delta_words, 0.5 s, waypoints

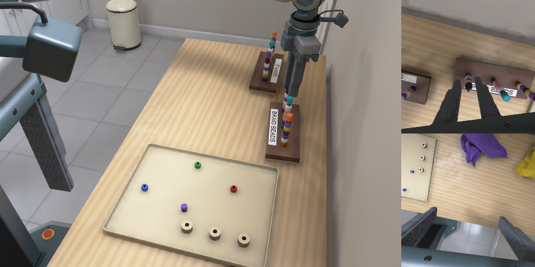R -161 286 171, 0 100 0, -18 0 -98, 128. L 244 551 783, 0 100 0, 13 0 -99, 29. Base. Camera 655, 0 68 74, 100 0 0

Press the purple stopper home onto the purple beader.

R right 0 tipaway 0 L left 31 up 44 near 37 B500500500
